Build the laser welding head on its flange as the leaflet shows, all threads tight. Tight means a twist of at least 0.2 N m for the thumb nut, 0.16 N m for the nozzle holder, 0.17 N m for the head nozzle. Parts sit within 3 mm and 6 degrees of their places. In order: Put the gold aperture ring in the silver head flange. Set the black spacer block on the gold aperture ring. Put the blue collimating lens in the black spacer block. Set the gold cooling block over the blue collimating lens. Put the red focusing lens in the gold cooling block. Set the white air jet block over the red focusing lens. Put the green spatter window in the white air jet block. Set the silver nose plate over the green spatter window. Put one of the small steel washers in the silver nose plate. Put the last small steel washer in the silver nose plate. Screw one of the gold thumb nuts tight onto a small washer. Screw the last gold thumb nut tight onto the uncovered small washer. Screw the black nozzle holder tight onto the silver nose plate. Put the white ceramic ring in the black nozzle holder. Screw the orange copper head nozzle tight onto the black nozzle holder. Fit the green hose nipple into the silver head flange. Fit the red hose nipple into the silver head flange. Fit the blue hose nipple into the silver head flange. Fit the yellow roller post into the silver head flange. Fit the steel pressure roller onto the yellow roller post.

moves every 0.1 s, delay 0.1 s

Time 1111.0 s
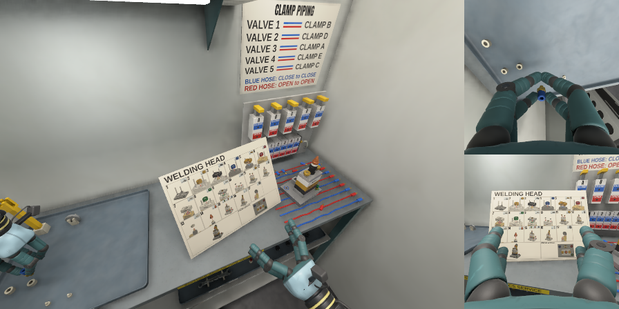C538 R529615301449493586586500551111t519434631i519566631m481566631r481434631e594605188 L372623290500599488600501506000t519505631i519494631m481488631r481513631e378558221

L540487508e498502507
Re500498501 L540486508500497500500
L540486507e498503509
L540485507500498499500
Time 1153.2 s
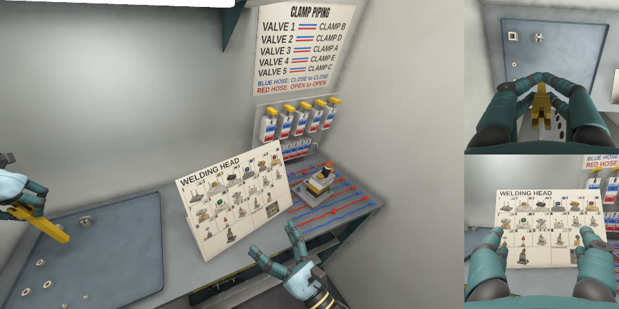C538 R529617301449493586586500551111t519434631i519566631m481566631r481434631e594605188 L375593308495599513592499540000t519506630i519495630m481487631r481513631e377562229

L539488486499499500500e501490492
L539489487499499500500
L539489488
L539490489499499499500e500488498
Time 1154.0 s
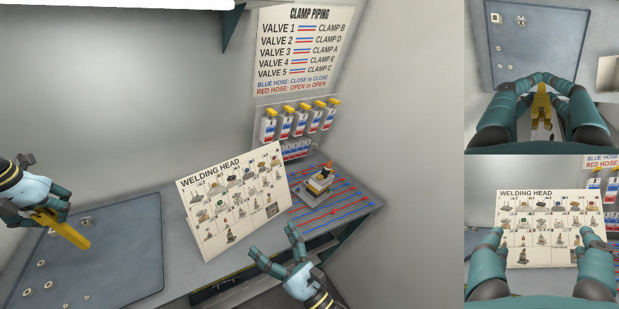C538 R529618301449493586586500551111t519434631i519566631m481566631r481434631e594606188 L400588303494599513590500543000t519506630i519495630m481487631r481513631e376558229

L542493501
L542494502500499499500
L542494502500499499500
L541494501e498499533
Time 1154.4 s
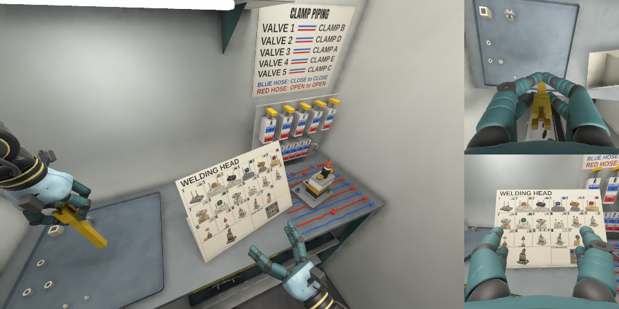C538 R529618301449493586586500551111t519434631i519566631m481566631r481434631e594605188 L412586303494599513590500544000t519506630i519495630m481487631r481513631e375556236

L541494501500499500500
L541494501500499500500
L541494502500498500500
L541494502
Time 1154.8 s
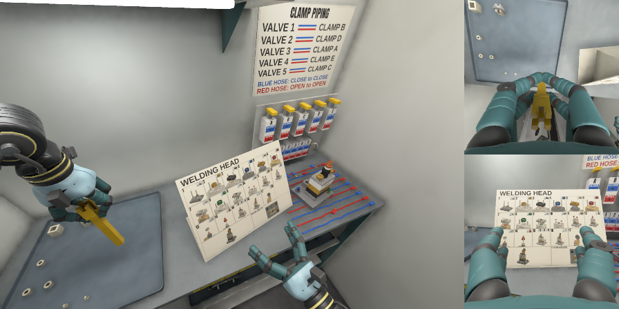C538 R529617301449493586586500551111t519434631i519566631m481566631r481434631e594605188 L426584304494599513589500545000t519506630i519495630m481487631r481513631e375555248

L541494502
L541495502500499499500
L541496502500499499500
L541496502
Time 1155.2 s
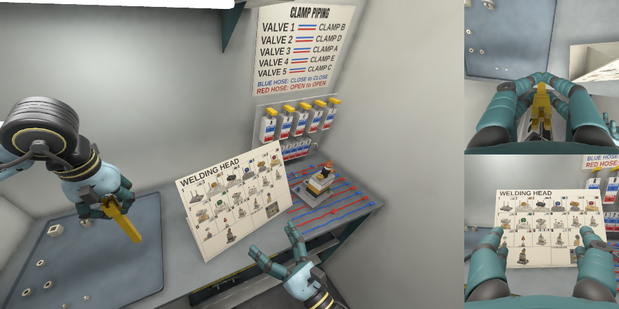C538 R529618301449493586586500551111t519434631i519566631m481566631r481434631e594605188 L437583305494599513589500546000t519506630i519495630m481487631r481513631e378553262

L541497503500499500500
L541498503500499500500
L542500503500498500500
L542500502
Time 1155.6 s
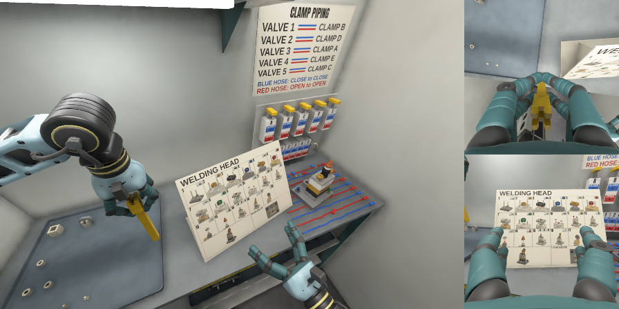C538 R529618301449493586586500551111t519434631i519566631m481566631r481434631e593605188 L449582306493599512588500547000t519506630i519495630m481487631r481513631e385551276

L542500502
L541499503500499499500
L541499504e531487531
L541499506500499499500
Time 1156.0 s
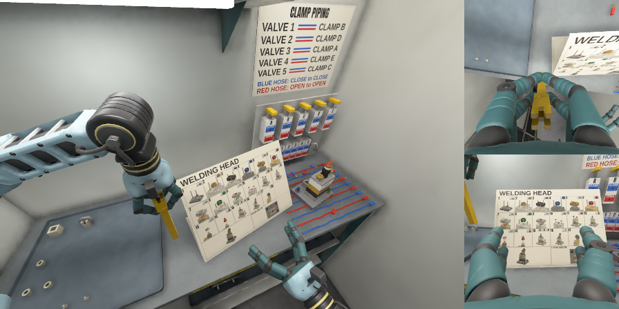C538 R529617301449493586586500551111t519434631i519566631m481566631r481434631e593605188 L464582308493599512587500549000t519506630i519495630m481487631r481513631e394549289

L541499508e532478524
L540498509501499500500
L538499511501498500500e533481520
L536499512
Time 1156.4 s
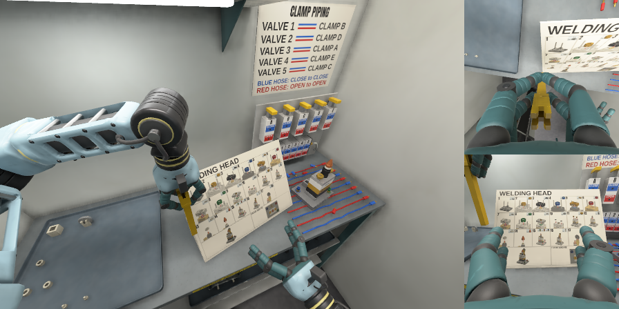C538 R529617301449493586586500551111t519434631i519566631m481566631r481434631e593605187 L476582311492599512587501550000t519506630i519495630m481487631r481513631e405543297

L533499512
L530499512501499499500
L525499510
L521499508
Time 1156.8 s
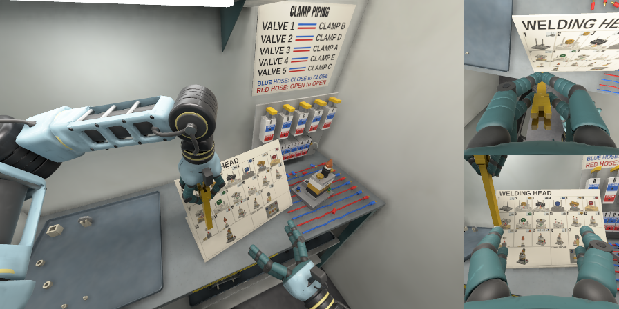C538 R529617301449493586586500551111t519434631i519566631m481566631r481434631e593605187 L484582314492599512586500551000t519506630i519495630m481487631r481513631e414541301

L517500506
L513500504
hold
hold
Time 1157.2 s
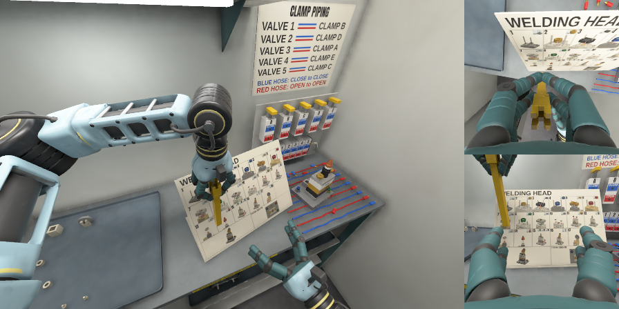C538 R529617301449493586586500551111t519434631i519566631m481566631r481434631e593605187 L489582316493599513586500551000t519506630i519495630m481487631r481513631e418540303

hold
hold
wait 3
L498500499
hold
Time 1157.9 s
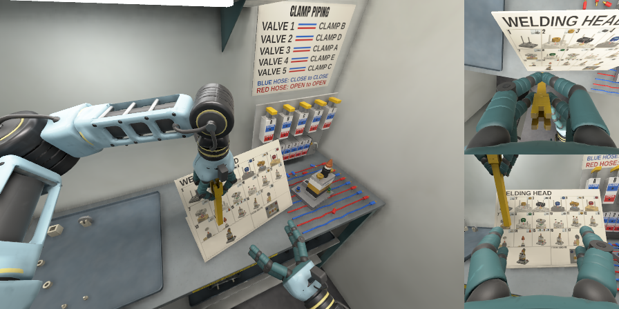C538 R529617301449493586586500551111t519434631i519566631m481566631r481434631e593605187 L489582317493599513586500551000t519506630i519495630m481487631r481513631e418540303

hold
hold
hold
hold
B500499500
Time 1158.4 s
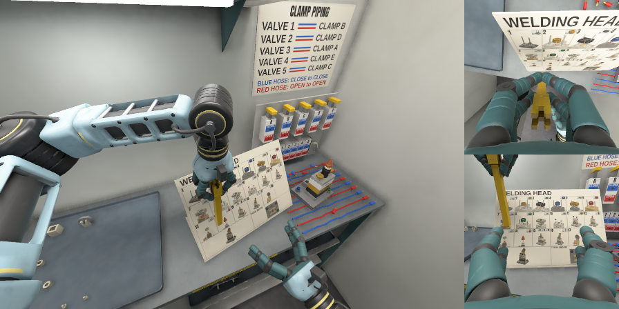C538 R529617301449493586586500551111t519434631i519566631m481566631r481434631e593605187 L489582317493599513586500551000t519506630i519495630m481487631r481513631e418541303

B501498500
B502496500
B503495500
L501499499 B503494500
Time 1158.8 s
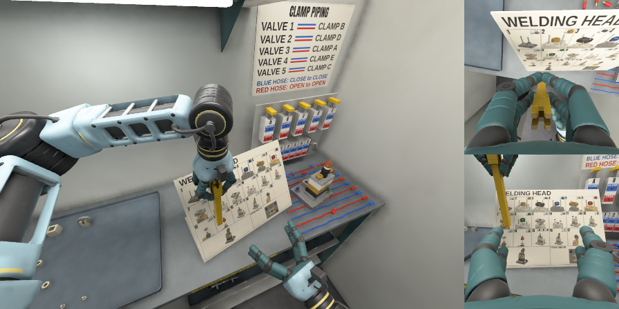C538 R529617301449493586586500551111t519434631i519566631m481566631r481434631e593605187 L489582317493599513586500551000t519506630i519495630m481487631r481513631e418541303

B503493500
B504492499
B505491499
B505491500
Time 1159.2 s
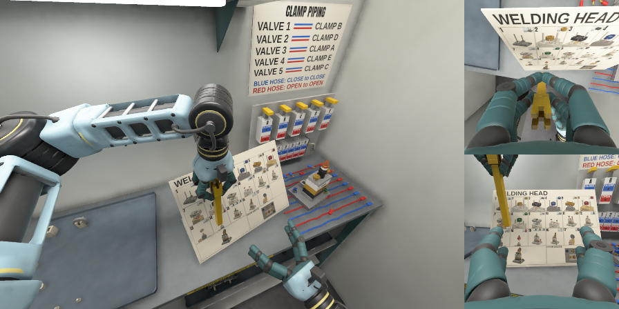C538 R529617301449493586586500551111t519434631i519566631m481566631r481434631e593605187 L489582317493599513586500551000t519506630i519495630m481487631r481513631e418540303

B505491500
B505491500
B504491500
B504491500
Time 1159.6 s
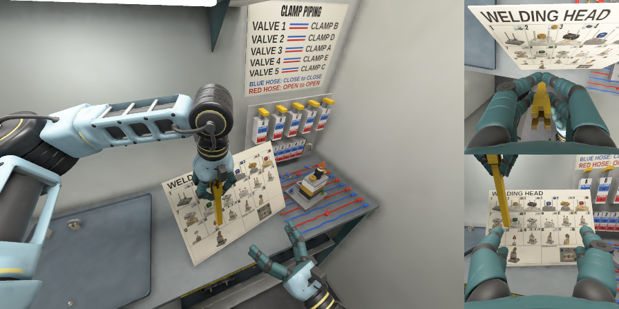C538 R529617301449493586586500551111t519434631i519566631m481566631r481434631e593605187 L489582316493599513586500551000t519506630i519495630m481487631r481513631e418540303

B504492499
B503493499
B503494500
B502495500
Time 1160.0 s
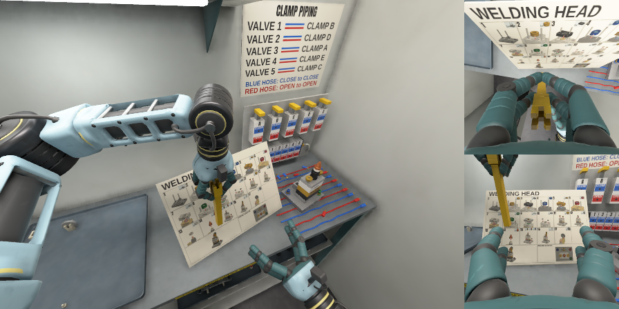C538 R529617301449493586586500551111t519434631i519566631m481566631r481434631e593605187 L489582317493599513586500551000t519506630i519495630m481487631r481513631e418540303

B502497500
hold
hold
B500499500
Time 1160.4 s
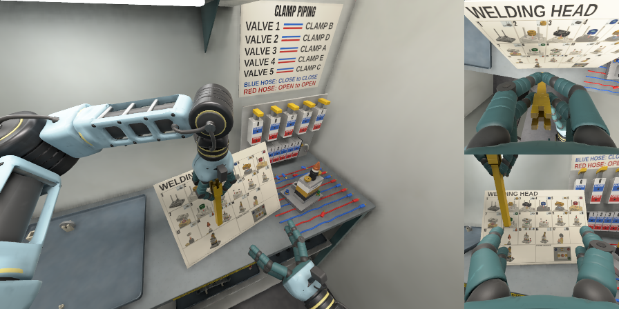C538 R529617301449493586586500551111t519434631i519566631m481566631r481434631e593605187 L489582316493599513586500551000t519506630i519495630m481487631r481513631e418540303

B501497500
B502495500
B503494500
B504493500
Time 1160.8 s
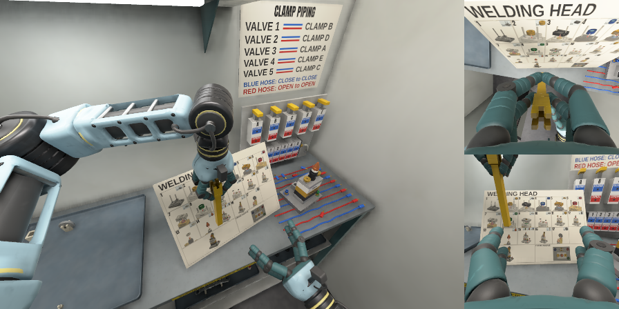C538 R529617301449493586586500551111t519434631i519566631m481566631r481434631e593605188 L489582317493599513586500551000t519506630i519495630m481487631r481513631e418540303

B504492500
B504491500
B505491499
B505491499
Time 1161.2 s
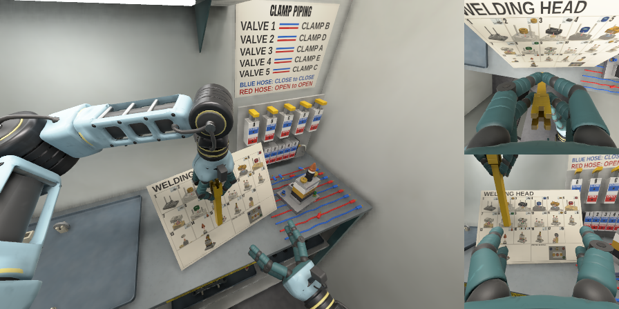C538 R529617301449493586586500551111t519434631i519566631m481566631r481434631e593605188 L489582317493599513586500551000t519506630i519495630m481487631r481513631e418540303

B505491500
B504491500
B504491500
B504492500
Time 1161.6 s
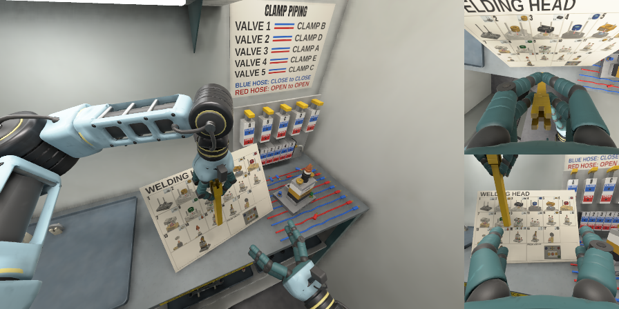C538 R529617301449493586586500551111t519434631i519566631m481566631r481434631e593605187 L489582316493599513586500551000t519506630i519495630m481487631r481513631e418540303

B504493500
B503495499
B502496500
B501497500
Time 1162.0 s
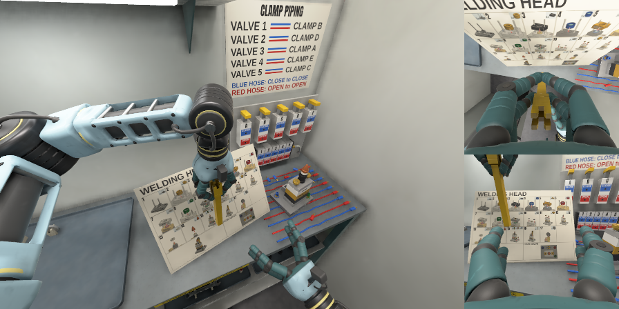C538 R529617301449493586586500551111t519434631i519566631m481566631r481434631e593605187 L489582316493599513586500551000t519506630i519495630m481487631r481513631e418540303

hold
B501499500
B501498500
B501497500
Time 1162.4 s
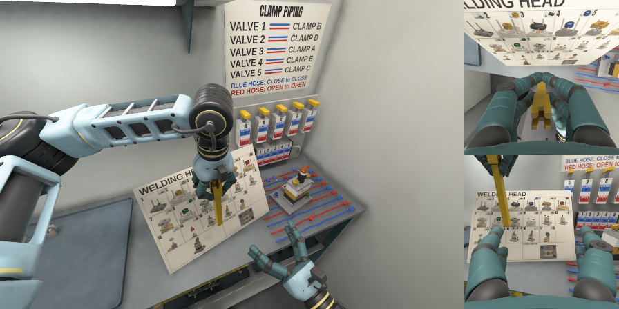C538 R529617301449493586586500551111t519434631i519566631m481566631r481434631e594605188 L489582317493599513586499551000t519506630i519495630m481487631r481513631e418540303

B502496500
B503494500
B504493499
B504492499
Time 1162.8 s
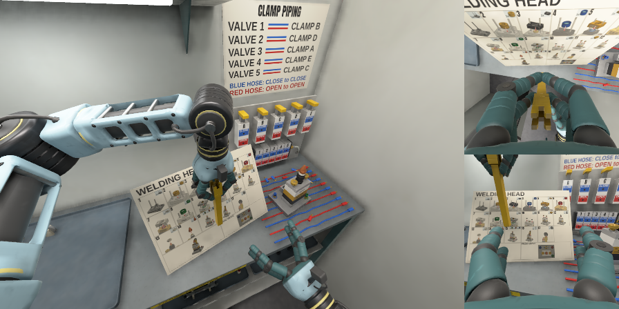C538 R529617301449493586586500551111t519434631i519566631m481566631r481434631e593605187 L489582317493599513586500551000t519506630i519495630m481487631r481513631e418540303

B504491500
B505491500
B505491500
B505491500
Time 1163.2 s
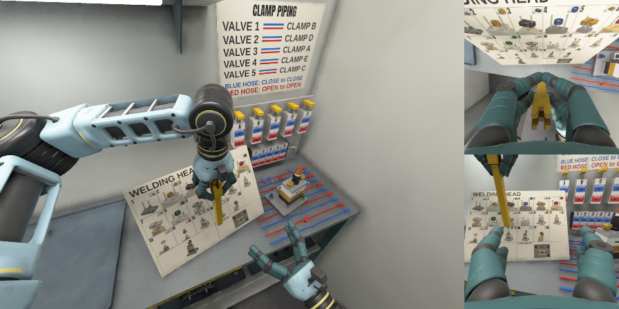C538 R529617301449493586586500551111t519434631i519566631m481566631r481434631e593605188 L489582317493599513586500551000t519506630i519495630m481487631r481513631e418540303

B504491500
B504491499
B504492499
B504493500
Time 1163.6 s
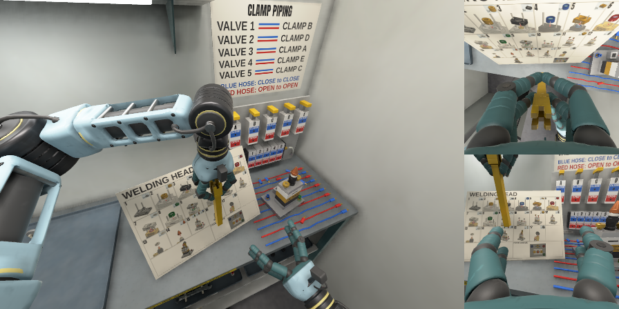C538 R529617301449493586586500551111t519434631i519566631m481566631r481434631e593605187 L489582317493599513586500551000t519506630i519495630m481487631r481513631e418540303

B503495500
B502496500
B501497500
hold
